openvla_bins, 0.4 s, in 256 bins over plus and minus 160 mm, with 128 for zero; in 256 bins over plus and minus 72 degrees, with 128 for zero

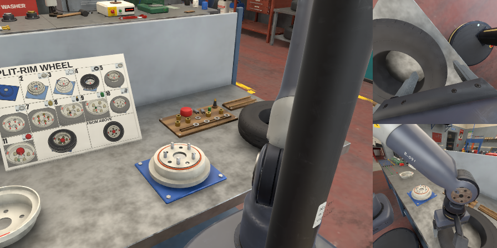R 343 10 993, -2 88 48, 11 48 -87, 92. Base. Camera 573, 2 -88 -48

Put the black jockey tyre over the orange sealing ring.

128 155 144 128 128 128 212 128 128 128
